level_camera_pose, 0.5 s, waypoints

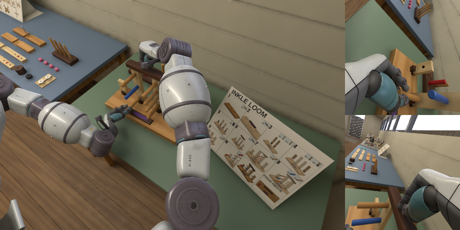R -134 556 660, -30 93 20, -41 -31 86, 0, tips 14 62 148, 26 66 155, 9 56 79. L -251 776 603, 63 17 75, 71 -50 -49, 7, tips 21 -44 153, 34 -69 154, 9 -74 154. Base. Camera 1637, -2 81 59, 100 3 0
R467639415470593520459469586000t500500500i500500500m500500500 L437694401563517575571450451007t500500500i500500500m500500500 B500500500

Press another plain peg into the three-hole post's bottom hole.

R467644417471594518459471586000t510515494i504471486 L438695402563517575571450451000t499488496i500502499m500509496
